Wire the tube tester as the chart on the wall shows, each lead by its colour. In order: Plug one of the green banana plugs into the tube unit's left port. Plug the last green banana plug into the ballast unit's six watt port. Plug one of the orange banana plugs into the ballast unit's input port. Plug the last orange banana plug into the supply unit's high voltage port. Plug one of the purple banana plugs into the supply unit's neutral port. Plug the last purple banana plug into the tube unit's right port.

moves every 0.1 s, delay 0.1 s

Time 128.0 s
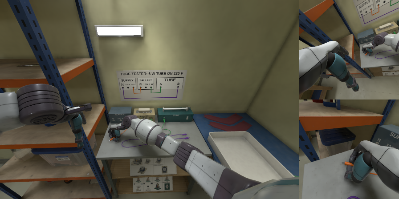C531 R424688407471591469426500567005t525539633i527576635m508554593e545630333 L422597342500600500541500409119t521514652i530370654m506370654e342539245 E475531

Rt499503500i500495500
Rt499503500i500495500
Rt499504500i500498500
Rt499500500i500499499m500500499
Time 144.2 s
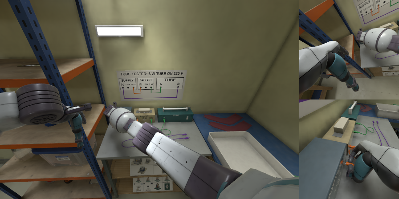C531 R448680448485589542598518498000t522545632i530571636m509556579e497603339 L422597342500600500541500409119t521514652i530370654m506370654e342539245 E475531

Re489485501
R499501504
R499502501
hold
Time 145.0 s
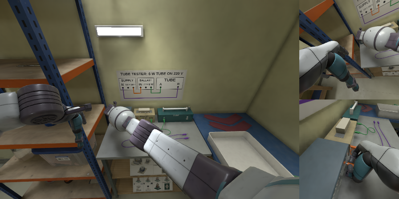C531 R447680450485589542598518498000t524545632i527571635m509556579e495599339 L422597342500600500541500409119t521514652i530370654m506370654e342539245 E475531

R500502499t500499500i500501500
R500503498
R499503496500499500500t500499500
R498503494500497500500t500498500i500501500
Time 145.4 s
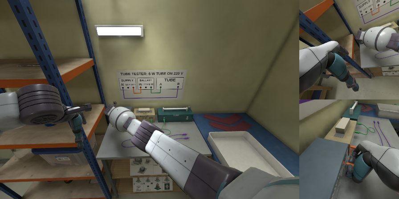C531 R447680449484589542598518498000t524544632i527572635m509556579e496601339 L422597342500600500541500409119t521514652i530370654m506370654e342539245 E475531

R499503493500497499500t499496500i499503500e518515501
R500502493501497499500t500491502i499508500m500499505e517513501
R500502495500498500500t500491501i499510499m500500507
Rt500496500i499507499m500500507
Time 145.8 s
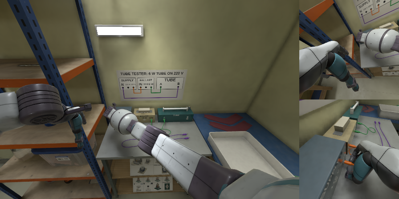C531 R447681446483589542599517503009t524538633i526578635m509556581e503607339 L422597342500600500541500409119t521514652i530370654m506370654e342539245 E475531

Ri500501500m500500507
Rt500501500m500499506
Rt500501500i500499500m500499506
R501499502
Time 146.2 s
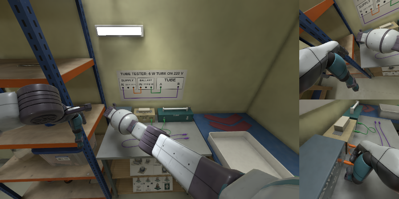C531 R447681446483589542598517503012t524535633i526581635m509555590e504608339 L422597342500600500541500409119t521514652i530370654m506370654e342539245 E475531

R502498503t500503499i500497499m500499501
R501499503t500500501i500499500m500500501
R500500501t500503501i500496501
Rt500503501i500496501
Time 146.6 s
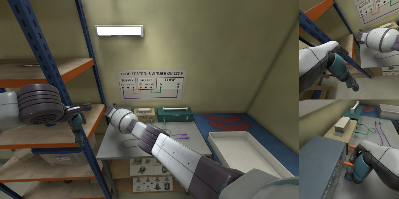C531 R448681447483589542598517503010t524537633i526580635m509554593e503607339 L422597342500600500541500409119t521514652i530370654m506370654e342539245 E475531

Ri500495500
Rt500503500i501495500
Rt500503500i501495500
Rt500503499i501495500
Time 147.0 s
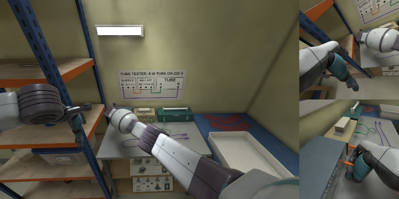C531 R448681447483589542598517503004t524540634i527574636m509555593e503607339 L422597342500600500541500409119t521514652i530370654m506370654e342539245 E475531

Rt500504500i500495500
Rt501503498i501496498m500500499
Rt501509495i502491494m500499496
Rt502515491i503485490
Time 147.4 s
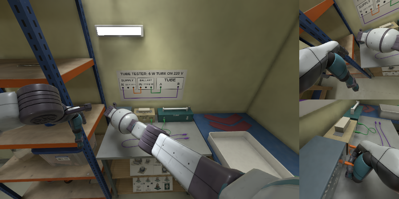C531 R448681447483589542598517503001t524542634i527571636m509555593e503607339 L422597342500600500541500409119t521514652i530370654m506370654e342539245 E475531

Rm500500496
Rt502515493i503485492m500500496
Rm500500496
Rm500500496
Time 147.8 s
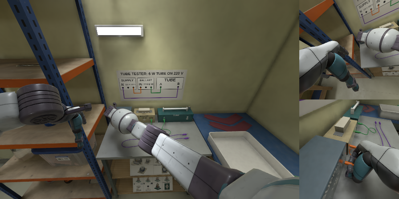C531 R448681447483589542598517502000t524544632i527570634m509554587e503607339 L422597342500600500541500409119t521514652i530370654m506370654e342539245 E475531

Rm500500496
hold
R499500502m500500496
R499500504
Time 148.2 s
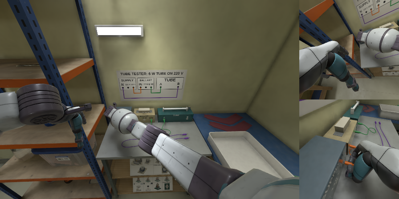C531 R448681447483589542598518502000t524544632i528570635m509554583e503607339 L422597342500600500541500409119t521514652i530370654m506370654e342539245 E475531

R499499505
R500500506m500501498
R499500507
R499500508
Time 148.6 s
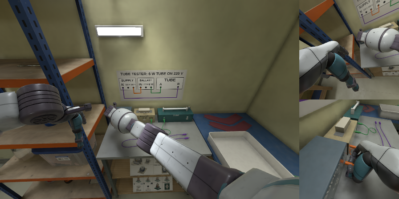C531 R447681448483589542598518502000t524544632i528570635m509555580e501605340 L422597342500600500541500409119t521514652i530370654m506370654e342539245 E475531

R499500507
R499500508
R500501500
R500501499
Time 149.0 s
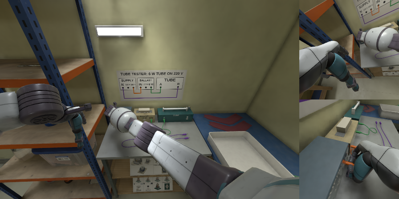C531 R447680449483589542598518502000t522544632i527571635m509555579e499603340 L422597342500600500541500409119t521514652i530370654m506370654e342539246 E475531

hold
hold
hold
hold
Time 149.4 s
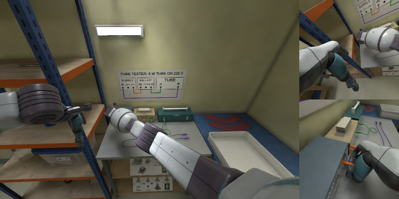C531 R448681448483589542598518502000t523544632i528570635m509555579e501605339 L422597342500600500541500409119t521514652i530370654m506370654e342539245 E475531

R500500499 L500500501
R500500498
R500501498
hold
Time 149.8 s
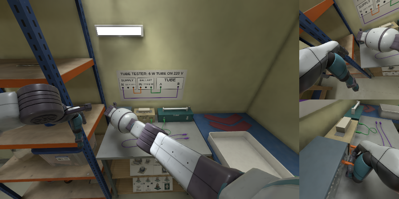C531 R448681448483589542598518503000t524544632i528570635m509555579e501605339 L422597342500600500541500409119t521514652i530370654m506370654e342539245 E475531

hold
Lm500501500
Li497500500m500518500
Li494500500m500550485
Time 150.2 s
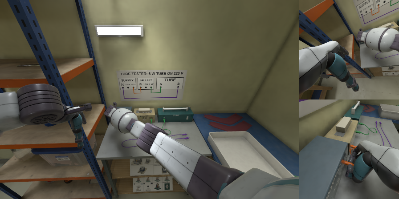C531 R448681448483589542598518503000t524544632i528570635m509555579e501605339 L422597342500600500541500409119t521514652i530370654m506371654e342539245 E475531

Li493500499m502567457
Li494500499m503554442
Lm503526455
Li499500500
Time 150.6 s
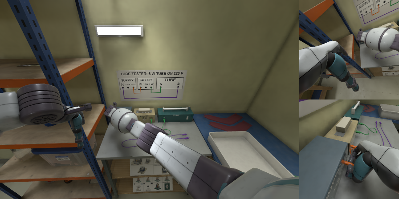C531 R448681448483589542598518503000t524544632i528570635m509555579e501605339 L422597342500600500541500409087t521514652i522371653m508443606e342539245 E475531

Lm500501494
Lm500500498
Rt501515493
hold
hold
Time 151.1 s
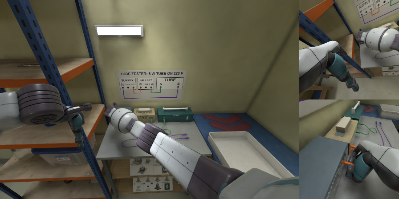C531 R448681448483589542598518503000t524544632i528570635m509555579e501605339 L422597342500600500541500409086t521514652i522371653m509445593e342539245 E475531

hold
R500500500
hold
hold
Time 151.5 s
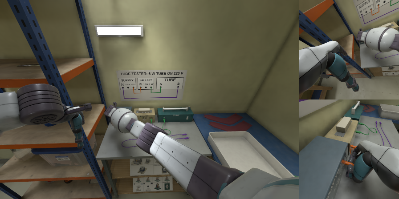C531 R448681448483589541598518502000t523544632i528570635m509555579e501605339 L422597342500600500541500409085t521514652i522371653m509445593e342539245 E475531

hold
R500500500
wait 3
Rt502512494i502488493 Lt500499501i500508502
R499500499t501504498i501495498 Lt500495501i500511502
R498500497t500499500i500499500 Lt500492501i500513501
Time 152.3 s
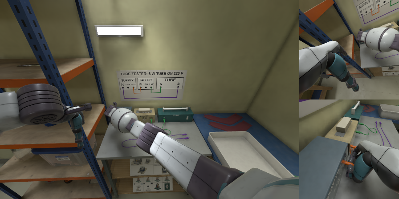C531 R448681448483589542598518502000t523544632i528570635m509555579e501605339 L422597342500600500541500409084t521514652i522372653m509445593e342539245 E475531

Ri500501500 Lt500490501i500511500
Lt500490501i500510500
Rt499500499i500501499 Lt500490500i500510500
Rt500498499i500502499 Lt500489500i500511494
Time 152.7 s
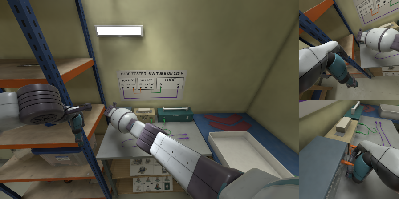C531 R447680448483589542598518503002t523542633i528573636m509555579e501605339 L422597342500600500541500409065t522503653i522388654m509445593e342539245 E475531

Rt500493500i499507499m500499503 Lt500489500i501511489
Rt501489501i498511500m500500507 Lt500491498i502510484
Rt501493501i498509500m500500507 Lt500490492i502509486
Ri499504500m500500508 Lt502489485i502509492
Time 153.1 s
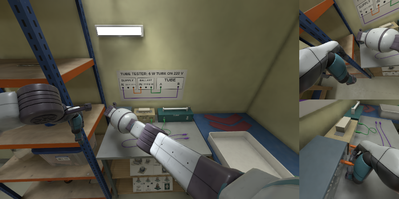C531 R447681448483589542598517503010t523536632i527579635m509554582e502605339 L422597342500600500541500409045t522490653i523404644m509445593e342539245 E475531

Rm500500507 Lt502490482i502510497
Rt500501500i500499500 Lt502492487i501506499
Rm500500503 Lt501492494i501506500
Lt500491498i500504500
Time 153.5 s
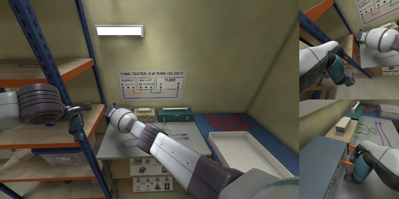C531 R447681448483589542598517503015t524533633i526583635m509555591e502605339 L422597342500600500541500409026t524476635i525415635m509445593e342539245 E475531

Lt499492499
Lt500494500
Lt500498500
Lt500499500
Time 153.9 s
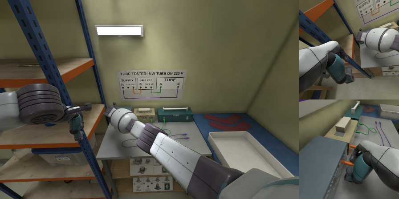C531 R447681448483589542598517503015t524534633i526583635m509554592e502605339 L422597342500600500541500409015t524467633i526419635m509445593e342539245 E475531

Lt500502499i500501499
Lt501498498i501505498m500500498
Lt500498500i500501500m500501500
Lt500497500i500502500m500500499
R500499500 Lt500499501i500497501m500500501
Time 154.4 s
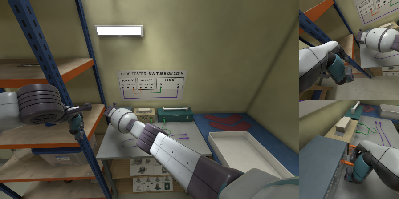C531 R447681448483589542598517503015t524534633i526583635m509554592e502605339 L422597342500600500541500409011t524465632i526422634m509446592e342539245 E475531

R500497499
R502489494
R504479487
R507473478500497500500
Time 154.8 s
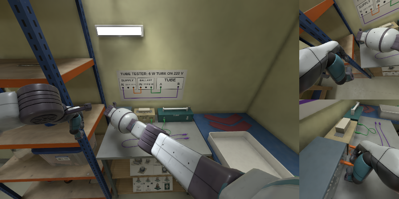C531 R448678446483589542598517503015t524534633i526583635m509554592e505607339 L422597342500600500541500409011t524464633i526419635m509446593e343539245 E475531

R511471470500495499500
R523476469500492498500
R536481473500489498500e567523500
R546485476500487498500e574517500 L506509504501499499500
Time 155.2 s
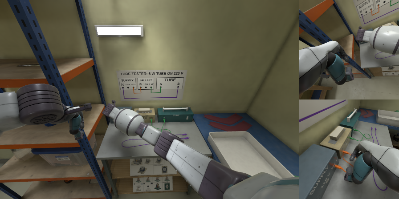C531 R453666435481589541598516510015t524534633i526583635m509554592e525619339 L422597342500600500541500409011t524464633i526419635m509446593e342539245 E475531

R549485478499485498500e573511498 L514520509501497498500
R549486482499484497500e571506496 L519530513502495496500
R548487484500484497500e570500495 L521535515503493494500
R548487483500483497500e572495493 L521538516504492493500
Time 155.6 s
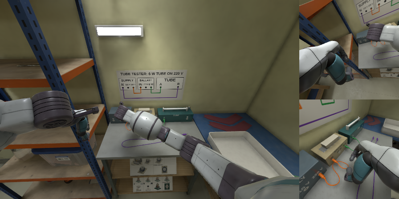C531 R473660425476590538594512531015t524534633i526583635m509554592e556625338 L427605345504600502545500411011t524464633i526419635m509446593e344544251 E475531

R550484483500482497500e574489490 L521539517505491493500
R552485482501482497500e575484487 L522540517506490492500
R553486481501483498500e576479483 L523540517507489492500
R552488480501483498500e575474480 L522540518507489492500
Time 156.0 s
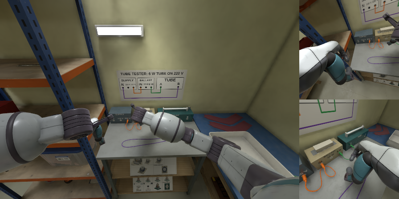C531 R494654417472590533584506554015t524534633i526583635m509554592e588620333 L437622353514599510557500418011t524464633i526419635m509446593e350556260 E475531

R552487481501483498500 L521539519508489492500
R550486482501485499500 L522539518507490493500
R548486484501486499500 L524537516507491494500e521536517
R546488486501488499500 L522534514507492495500e520531515
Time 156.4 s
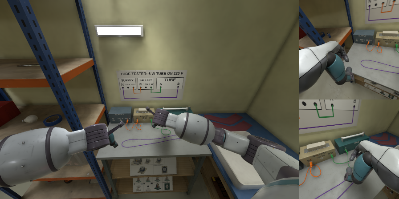C531 R516648408468591528569502573015t524534633i526583635m509554592e618608324 L447639361523595522569499428011t524464633i526419635m509446593e357573268 E475531

R542490487501490499500 L519531511506494496500e518528511
R535492489500493500500 L515528509504496497500e515524509
R527493492500495500500 L511522508503497498500
R516496495500497500500 L506514505
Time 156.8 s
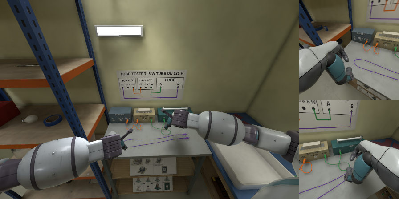C531 R533644402466591524557500582015t524534633i526583635m509554592e639589314 L456652367527591531576500435011t524464633i526419635m509446593e365585274 E475531

L502504503501499500500
R501500500
hold
hold
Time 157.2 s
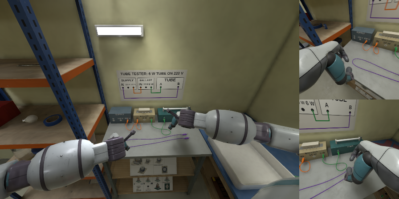C531 R538643401465591524555500583015t524534633i526583635m509554592e644583311 L458655369527591533577500436011t524464633i526419635m509446593e367588275 E475531

hold
Le501505497
Le502519491
Le504531486
Le506536484
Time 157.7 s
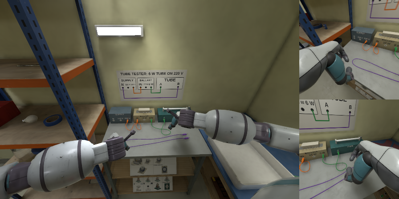C531 R537643401465591524555500583015t524534633i526583635m509554592e644583311 L458655369527591533577501436011t524464633i526419635m509446593e367591273 E475531

Le508535483
Le510535483
L501501500e512536483
Le513535484
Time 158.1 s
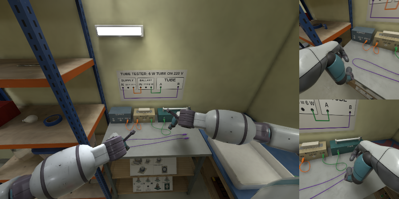C531 R538643401465591524555500583015t524534633i526583635m509554592e644583311 L458655369527591532577500436011t524464633i526419635m509446593e370606266 E475531

Le515534484
Le517534483
Le519533484
Le521532484
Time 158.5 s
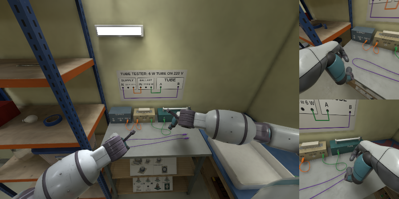C531 R538643401465591524555500583015t524534633i526583635m509554592e644583311 L458655369527591532577500436011t524464633i526419635m509446593e377621259 E475531

Le522531484
Le524530485
Le526530485
Le529529485
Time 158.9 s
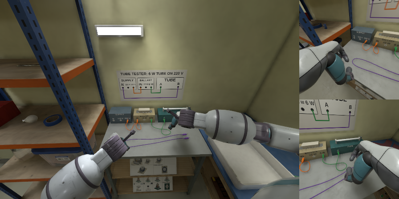C531 R538643401465591524555500583015t524534633i526583635m509554592e644583311 L458655369527591532577500436011t524464633i526419635m509446593e386634252 E475531

Le530527485
Le532526486
Le534525486
Le536524487
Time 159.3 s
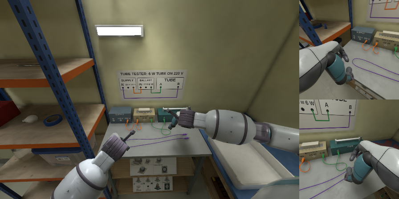C531 R538643401465591524555500583015t524534633i526583635m509554592e644583311 L458655369527591532577500436011t524464633i526419635m509446593e399646246 E475531

Le537522488
Le539520488
Le540518489
Le531513492
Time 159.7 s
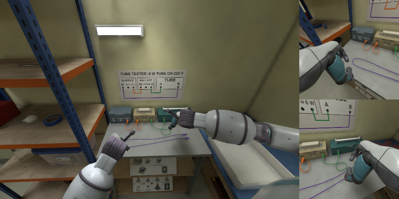C531 R538643401465591524555500583015t524534633i526583635m509554592e644583311 L458655369527591532577500436011t524464633i526419635m509446593e415656241 E475531

hold
hold
hold
hold
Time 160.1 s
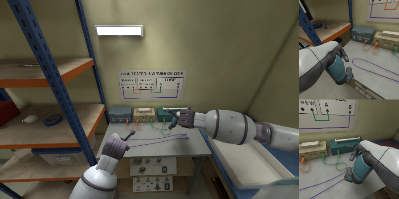C531 R538643401465591524555500583015t524534633i526583635m509554592e644583311 L458655369527591533577500436011t524464633i526419635m509446593e423659239 E475531

hold
B501500498
B504500490
B509499478
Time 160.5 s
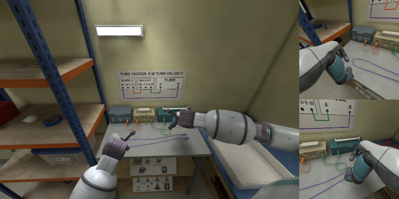C531 R538643401465591524555500583015t524534633i526583635m509554592e643583312 L458655369527591533577501436011t524464633i526419635m509446593e423659239 E475531

B514499465
B518498454
L500501501 B521498444
B525498436
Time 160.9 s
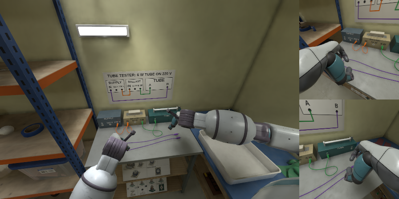C531 R538643401465591524555500583015t524534633i526583635m509554592e642583313 L458655369527591533577501436011t524464633i526419635m509446593e423659236 E475531

B527497430
B529496426
B529496424
B529497424
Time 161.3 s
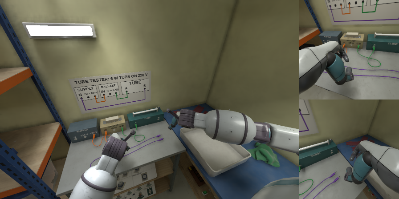C531 R538643401465591524555500583015t524534633i526583635m509554592e642583314 L458655369527591533577501436011t524464633i526419635m509446593e423659235 E475531

B528497426
B527497431
B524497438
B521498446
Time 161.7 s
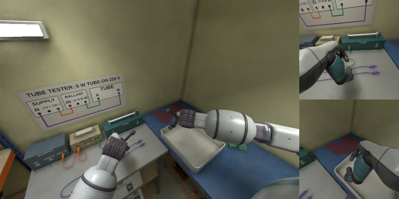C531 R538643401465591523555500583015t524534633i526583635m509554592e642583313 L458655369527591533577501436011t524464633i526419635m509446593e423659236 E475531

B517499455
B513499466
B508499478
B504500491
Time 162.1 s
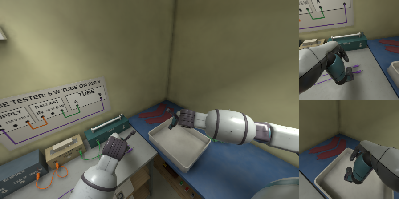C531 R538643401465591523555500583015t524534633i526583635m509554592e643583312 L458655368527591533577501436011t524464633i526419635m509446593e423659237 E475531

hold
hold
hold
hold
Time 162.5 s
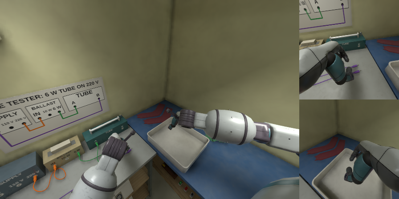C531 R538643401465591524555500583015t524534633i526583635m509554592e644583311 L458655369527591533577501436011t524464633i526419635m509446593e423659239 E475531

hold
E507501
E529503
E561506
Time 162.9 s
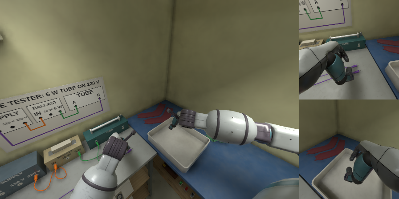C531 R540643400465591524557500582015t524534633i526583635m509554592e645583309 L460655369527591532576501435011t524464633i526419635m509446593e423659240 E476531

E593509
E614511
E618511
E603510
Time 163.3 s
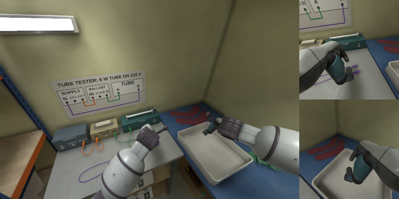C533 R601642372477591536584500555015t524534633i526583635m509554592e663583247 L515655373538591520545501411011t524464633i526419635m509446593e432658268 E499533

E571507
hold
hold
hold
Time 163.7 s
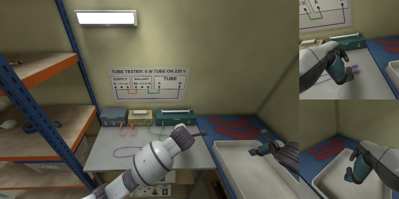C535 R639641334489591541596500527015t524534633i526583635m509554592e661582197 L557654362542591507516501401011t524464633i526419635m509446593e446658286 E516535

hold
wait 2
L500502500
L502512502e488495511
L504524504e478489522
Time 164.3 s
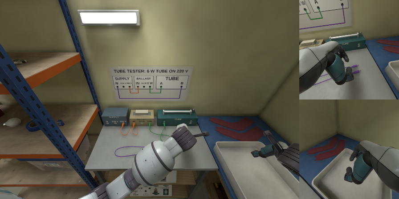C535 R640641333489591541596500526015t524534633i526583635m509554592e660582196 L558654361542591507516501401011t524464633i526419635m509446593e446658286 E517535

L504533507e479490520
L505537508e488496507
L505535506499501500500
L505530504
